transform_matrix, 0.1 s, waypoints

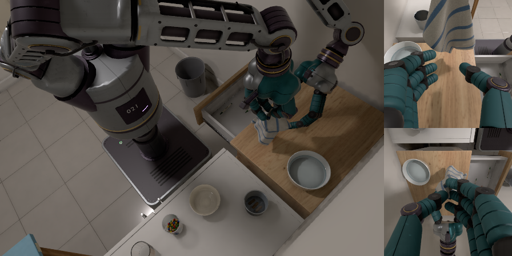R 654 297 452, 2 12 -99, -100 0 -2, 0, tips 0 -14 232, 37 6 233, 0 14 237, -37 2 233. L 657 408 278, 0 -76 -65, -100 0 -1, 59, tips 0 45 232, 37 -42 234, 0 -42 234, -37 -42 235. Camera 924 -135 1220, -46 22 -86, 65 74 -15
right matrix: 0.002 -1.000 0.018 0.654 -0.993 0.000 0.116 0.297 -0.116 -0.018 -0.993 0.452; gripper: 0.000; thumb: 0.000 -0.014 0.232; index: 0.037 0.006 0.233; middle: 0.000 0.014 0.237; ring: -0.037 0.002 0.233
left matrix: -0.007 -1.000 0.004 0.657 -0.645 0.002 -0.764 0.408 0.764 -0.008 -0.645 0.278; gripper: 0.059; thumb: 0.000 0.045 0.232; index: 0.037 -0.042 0.234; middle: 0.000 -0.042 0.234; ring: -0.037 -0.042 0.235

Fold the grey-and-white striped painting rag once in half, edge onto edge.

right matrix: 0.002 -1.000 0.018 0.654 -0.993 0.000 0.115 0.298 -0.115 -0.018 -0.993 0.451; thumb: 0.000 -0.009 0.229; index: 0.037 0.006 0.234; middle: 0.000 0.004 0.234; ring: -0.037 0.002 0.234
left matrix: -0.007 -1.000 0.004 0.657 -0.646 0.002 -0.764 0.407 0.764 -0.008 -0.646 0.278; gripper: 0.060; thumb: 0.000 0.045 0.231; middle: 0.000 -0.043 0.234; ring: -0.037 -0.043 0.234
